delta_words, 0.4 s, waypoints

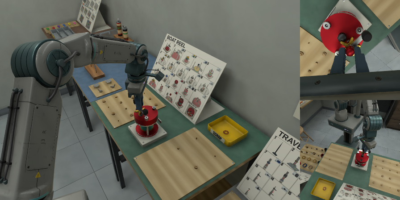R -71 569 715, -1 100 -1, -21 -1 -98, 17. Camera 731, -3 61 79, 100 5 0

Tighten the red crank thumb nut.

R down 1 cw 50 tipright 1 close 17
